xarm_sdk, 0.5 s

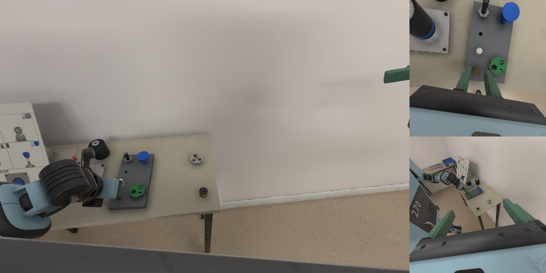R 365 -285 434, 24 88 -41, 97 -24 4, 110. L 357 301 70, 39 1 -92, 4 -100 0, 30. Base. Head 4 46. Camera 97 6 600, 69 5 -72, 7 -100 0
right.set_servo_cartesian([364.8, -284.6, 433.9, 175.0, -65.7, 80.4])
right.set_gripper_position(850)
left.set_servo_cartesian([357.1, 300.6, 69.7, 179.8, -22.7, 2.3])
left.set_gripper_position(235)
base.move(0.0, 0.0, 0.0)
head.move(4.0, 46.0)

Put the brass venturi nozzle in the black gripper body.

right.set_servo_cartesian([364.7, -284.5, 434.0, 175.0, -65.7, 80.4])
left.set_servo_cartesian([358.1, 302.3, 47.3, 180.3, -22.7, 2.1])
base.move(-0.2, 0.2, 0.0)
